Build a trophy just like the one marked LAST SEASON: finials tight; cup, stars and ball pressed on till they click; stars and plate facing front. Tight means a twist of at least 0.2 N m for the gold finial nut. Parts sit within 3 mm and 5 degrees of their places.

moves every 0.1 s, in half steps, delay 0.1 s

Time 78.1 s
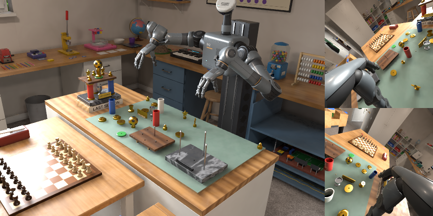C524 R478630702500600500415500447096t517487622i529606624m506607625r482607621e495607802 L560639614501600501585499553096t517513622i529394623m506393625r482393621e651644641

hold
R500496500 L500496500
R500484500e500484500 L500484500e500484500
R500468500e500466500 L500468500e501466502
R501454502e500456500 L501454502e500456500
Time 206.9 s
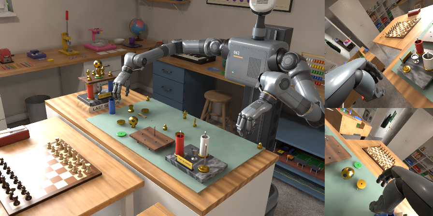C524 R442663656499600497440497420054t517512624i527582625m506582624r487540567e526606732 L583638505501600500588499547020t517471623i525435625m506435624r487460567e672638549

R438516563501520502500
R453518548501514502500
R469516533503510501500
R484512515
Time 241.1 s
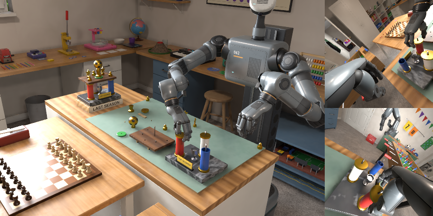C524 R525664545502600498548497413061t517506624i527584625m506584625r487540564e522620655 L583638505501600500588499547020t517471623i525435625m506435624r487460567e672638549

R499490503
R499478506
R494462513500498500500
R490452528500496500500
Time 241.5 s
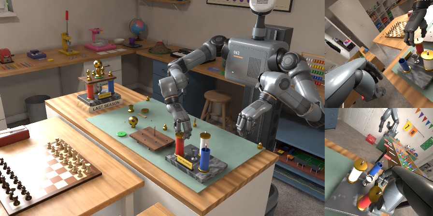C524 R524659547502600498549497413059t517509624i527584625m506584625r487540567e521618656 L583638505501600500588499547020t517471623i525435625m506435624r487460567e672638549

R481456551500494500500
R473468571502492499500
R467488584502490499500
R465508593500490500500e478502579
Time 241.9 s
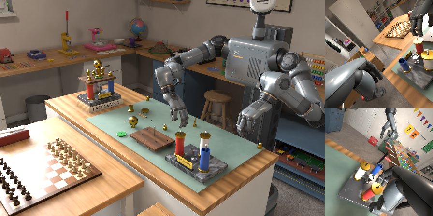C524 R520652558502600498553497415059t517509624i527584625m506584625r487540567e517617664 L583638505501600500588499547020t517471623i525435625m506435624r487460567e672638549

R463520596502490499500
R463524596502488499500
R463528596502488499500
R463528596502488499500
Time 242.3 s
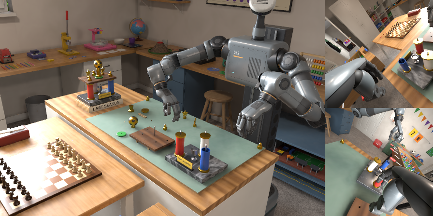C524 R512657579502600498560497420059t517509624i527584625m506584625r487540567e514618682 L583638505501600500588499547020t517471623i525435625m506435624r487460567e672638549

R463526596500488500500
R463526596500490500500
R464526598502490499500
R463526596502488499500
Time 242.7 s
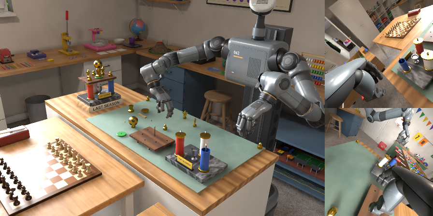C524 R502663603502600498566497425059t517509624i527584625m506584625r487540567e516618703 L583638505501600500588499547020t517471623i525435625m506435624r487460567e672638549

R463528596502488499500e510482558
R465528595502488499500
R465524595501490502500
R463526596501490502500
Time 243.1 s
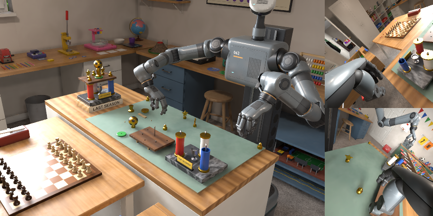C524 R496668622502600498572497431059t517509624i527584625m506584625r487540567e518615713 L583638505501600500588499547020t517471623i525435625m506435624r487460567e672638549

R462526595502488499500
R464524594502488499500
R464526594502490499500
R465526595500490500500
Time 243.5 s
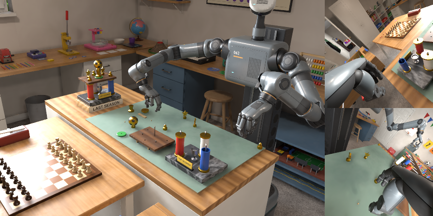C524 R486675646502600498578497438059t517509624i527584625m506584625r487540567e522612724 L583638505501600500588499547020t517471623i525435625m506435624r487460567e672638549

R465524595500488500500
R465524595503488501500e508490516
R464526591503490501500e504490509
R469526583500492500500
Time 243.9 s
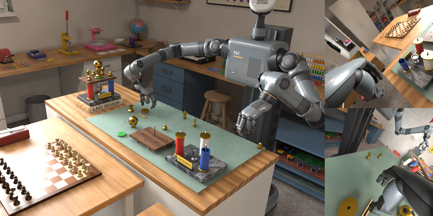C524 R480680664502600498583497444059t517509624i527584625m506584625r487540567e524611727 L583638505501600500588499547020t517471623i525435625m506435624r487460567e672638549

R475522564500492500500
R482518545503494501500
R491512525
R497506509
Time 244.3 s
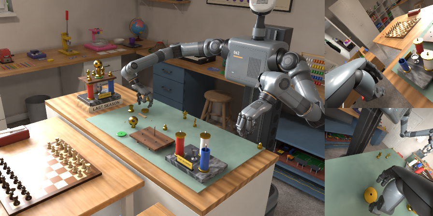C524 R475685677502600498585497448059t517509624i527584625m506584625r487540567e524611728 L583638505501600500588499547020t517471623i525435625m506435624r487460567e672638549

hold
R500500500
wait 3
R502508499t500502500m500499500
R503516498t500508500i500498500m500496500r500500499
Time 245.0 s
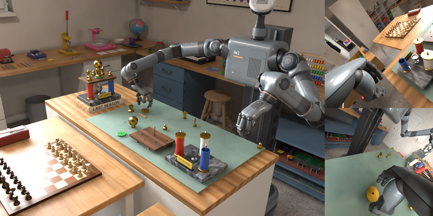C524 R474685678502600499585498448059t517509624i527584625m506584625r487540567e524611727 L583638505501600500588499547020t517471623i525435625m506435624r487460567e672638549

R505528497498500501500t500502500i500500499m500499500r500500501
R507536496t500499500i500499500r500500501
R505534497
R502526499t500502500i500497500m500497500
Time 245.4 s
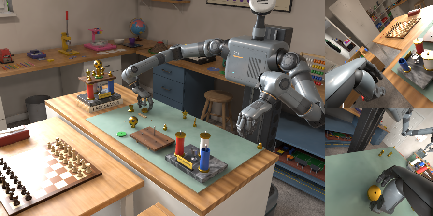C524 R475691677502600498585498448054t517512624i527583625m506583625r487540567e524614727 L583638505501600500588499547020t517471623i525435625m506435624r487460567e672638549

R500516500t500505500i500496500m500495500
R502508499i500495500m500495500
Rt500504500i500495500m500495500
Rt500504500i499495500m500495500
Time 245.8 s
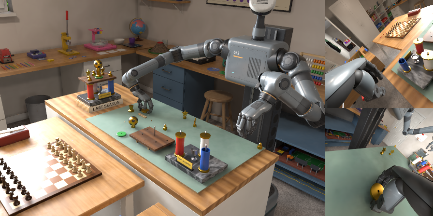C524 R476695677502600498585498448048t517515624i526579625m506578625r487540567e524617726 L583638505501600500588499547020t517471623i525435625m506435624r487460567e672638549

Rt500504500i499495500m500495500
Rt500499500i500499500m500494500
Rt500505499i500498499m500498499r500500499
Rt501513498i500494499m500496498r500500497
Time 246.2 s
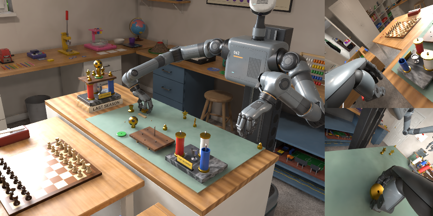C524 R476695677502600498585498448043t517515624i526575625m506573625r487540567e525617726 L583638505501600500588499547020t517471623i525435625m506435624r487460567e672638549

Rt502521496i499491498m500493497
R500496500t502520496m500491497r500500497
R502490499t502521496i499489498m500490497r500500497
R504480492r500500497
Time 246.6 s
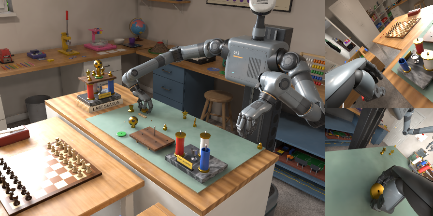C524 R476694677502600498585498448040t517518623i526575624m506573624r487540564e525616726 L583638505501600500588499547020t517471623i525435625m506435624r487460567e672638549

R508472483500502500500r500500497
R517468465500504500500t501520496r500500497
R527466443500508500500e496480505
R534468425499510498500r500501497
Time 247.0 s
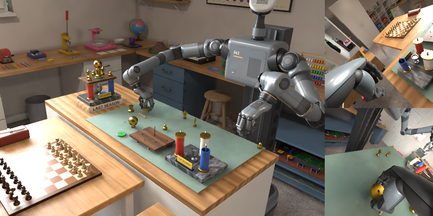C524 R479687669501600498583498445040t516517623i526575624m506573624r487540559e525613728 L583638505501600500588499547020t517471623i525435625m506435624r487460567e672638549

R539470414499512498500
R543474409500514500500
R543474406500514500500t502520496r500501499
R543474406498514501500
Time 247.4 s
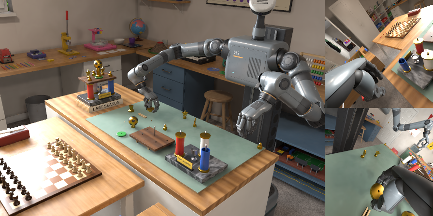C524 R488681649502600499578498437040t516517623i526575624m506573624r487541557e524613726 L583638505501600500588499547020t517471623i525435625m506435624r487460567e672638549

R542474407498512501500
R542474407499512498500e487508473
R542474407499514498500
R543474406498514501500
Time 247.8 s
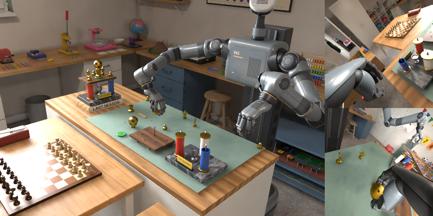C524 R498675628502600499571498429040t516517623i526575624m506573624r487542557e521615720 L583638505501600500588499547020t517471623i525435625m506435624r487460567e672638549

R543474406498514501500
R543474409498512501500
R543474409498512501500
R543474406497514499500
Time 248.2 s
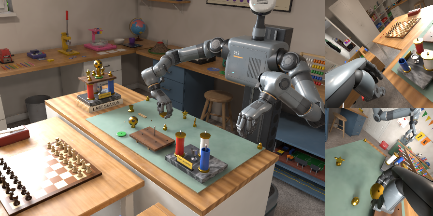C524 R507669607501600498564498423040t516517623i526575624m506573624r487542557e518619709 L583638505501600500588499547020t517471623i525435625m506435624r487460567e672638549

R543474406499514498500
R542474407500514500500
R542474407498514501500e491502432
R543474409498512501500
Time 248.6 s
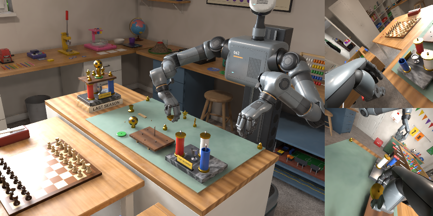C524 R517663586501600498555498417040t516517623i526575624m506573624r487542557e515621694 L583638505501600500588499547020t517471623i525435625m506435624r487460567e672638549

R543474409498512501500
R542474407498514501500
R542474407498514501500
R542476407500514500500
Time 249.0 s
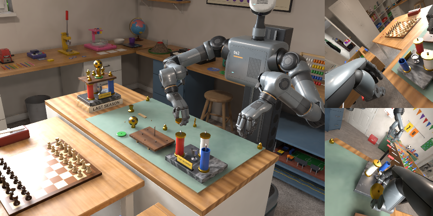C524 R525658568501600498548498412040t516517623i526575624m506573624r487542557e515621681 L583638505501600500588499547020t517471623i525435625m506435624r487460567e672638549

R542478407500514500500
R543480406498514501500
R543482406498514501500
R542484405498514501500
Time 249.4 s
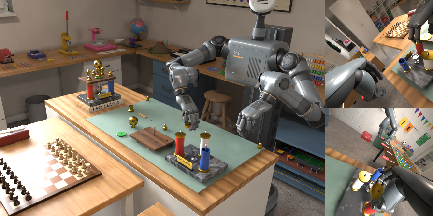C524 R536653545501600499537499407040t516517623i526575624m506573624r487542557e521619656 L583638505501600500588499547020t517471623i525435625m506435624r487460567e672638549

R541488406498514501500
R541492410498512501500
R538494417498512501500
R529500435498510501500
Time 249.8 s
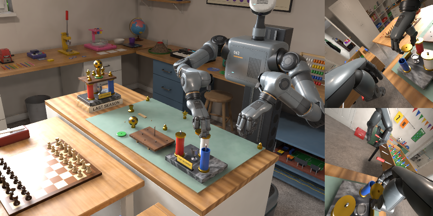C524 R545651527501600499529499404040t516517623i526575624m506573624r487542557e529615642 L583638505501600500588499547020t517471623i525435625m506435624r487460567e672638549

R520504453498508501500
R509506475
R501504490
hold
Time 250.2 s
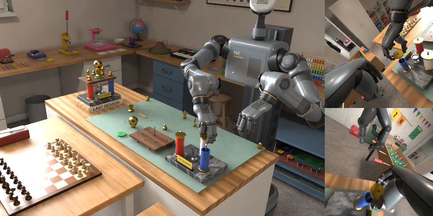C524 R549652518500600499525499403040t516517623i526575624m506573624r487542557e537612632 L583638505501600500588499547020t517471623i525435625m506435624r487460567e672638549

R500500500498500501500
hold
hold
Rt503520496r500501500
hold
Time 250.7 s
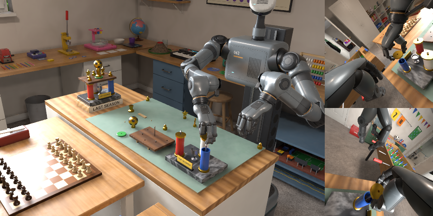C524 R549652518499600498525498403040t516517623i526575624m506573624r487542557e538612632 L583638505501600500588499547020t517471623i525435625m506435624r487460567e672638549

hold
R498506501
R498512501502500499500
R499516503
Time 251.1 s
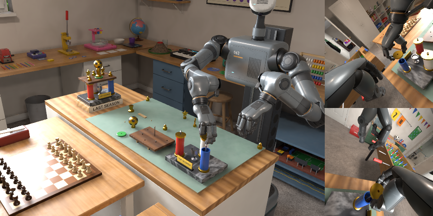C524 R548653518500600498525498403040t517517623i526575624m506573624r486543557e538613632 L583638505501600500588499547020t517471623i525435625m506435624r487460567e672638549

R499516503
R498516501499500498500
R500514500
R500512500
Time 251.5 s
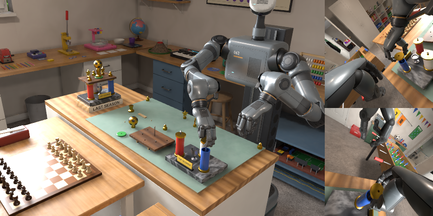C524 R548655518500600498525498403040t517517623i526575624m506573624r486543557e538614632 L583638505501600500588499547020t517471623i525435625m506435624r487460567e672638549

hold
Re496492501
R501500502
hold
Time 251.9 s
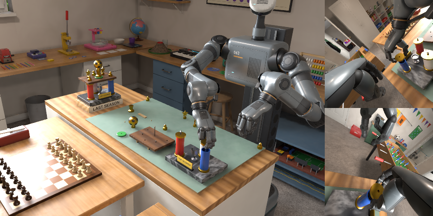C524 R548657518501600498525498403040t517517623i526575624m506573624r486543557e538614632 L583638505501600500588499547020t517471623i525435625m506435624r487460567e672638549

hold
R498506501
R498516501
R500524500
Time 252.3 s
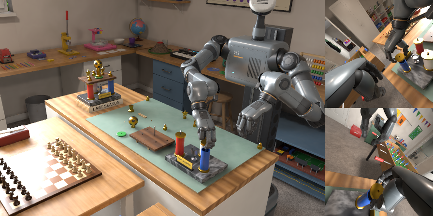C524 R548658518501600498525498403040t517517623i526575624m506573624r486543557e538614632 L583638505501600500588499547020t517471623i525435625m506435624r487460567e672638549

R500528500
R501524502
R501516502
R500508500
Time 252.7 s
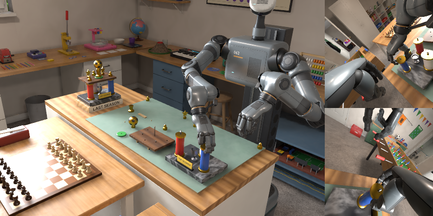C524 R548663518501600498525498403040t517517623i526575624m506573624r486543557e539616632 L583639505501600500588499547020t517471623i525435625m506435624r487460567e672638549

R500504500t500515498i499492499m500493499
R501502502t500505500i500497500m500498500
R500504500t500499500i500501500m500501500
Ri500501500
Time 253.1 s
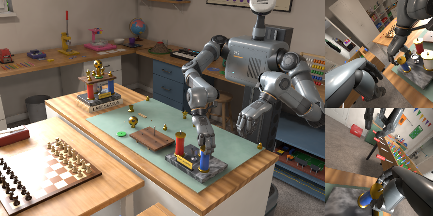C524 R549664518501600498525498403041t517517623i526575625m506574625r486543557e539617632 L583638505501600500588499547020t517471623i525435625m506435624r487460567e672638549

R500500500t500498500i500502500m500502500
Rt500498500i500502500m500502500
R500494500t500495500i501505500m500507500r500499501
Rt500494500i501506500m500508500r500499505
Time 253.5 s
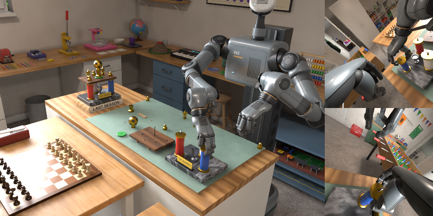C524 R548665518501600498525498403046t517515623i526577625m506576625r486543557e539617632 L583639505501600500588499547020t517471623i525435625m506435624r487460567e672638549

Rt500496500r500497506
Ri500503500r500498507
Rr500499505
R501496502
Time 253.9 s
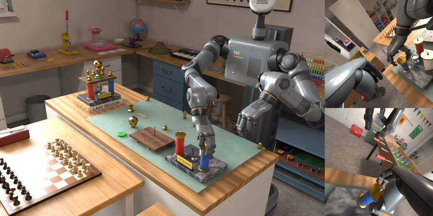C524 R548664518501600498525498403057t517510624i527583625m506584625r487540563e539616632 L583638505501600500588499547020t517471623i525435625m506435624r487460567e672638549

R501476502
R498456501r500500501
R498448501
R500454500
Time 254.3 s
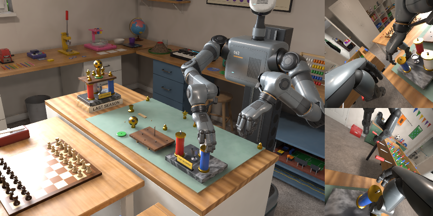C524 R548659518501600498525498403058t517509623i527584625m506584625r487540566e538615632 L583638505501600500588499547020t517471623i525435625m506435624r487460567e672638549

R500472500
hold
hold
hold
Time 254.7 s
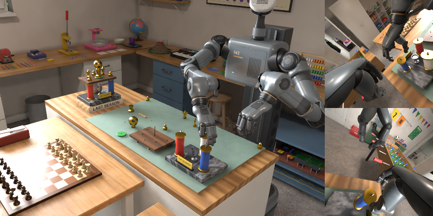C524 R548653518501600498525498403058t517509623i527584625m506584625r487540567e537612632 L583638505501600500588499547020t517471623i525435625m506435624r487460567e672638549

Rt500499500i500503500m500501500
Rt500488500i501515497m500509499r500500506
Rt500471495i503527493m500522496r500510529
Rt500461487i504535486m500537488r497548546
Rt501468485i503531485m500535486r494575534
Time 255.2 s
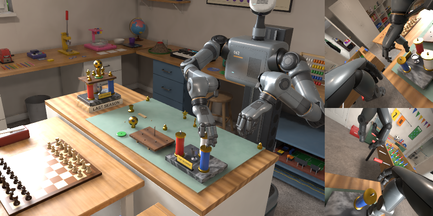C524 R548653518501600498525498403096t517489622i529605620m506600622r487544587e537612632 L583638505501600500588499547020t517471623i525435625m506435624r487460567e672638549

Rt500482488i502519488m500522489r494572508
Ri501508494m500511493
Rr498516493
Rt500498497r499510494
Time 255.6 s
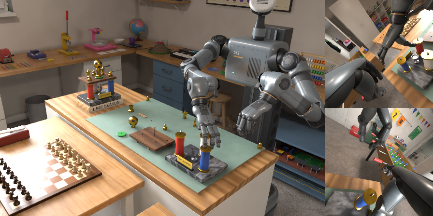C524 R548653518501600498525498403096t517465609i532630607m506629609r481621609e537612632 L583638505501600500588499547020t517471623i525435625m506435624r487460567e672638549

Rr499507496
R496500505500504500500t500499499 L499496498500502500500
R492504513500506500500 L494488494500506500500
R479510526500514500500 L485474488500514500500
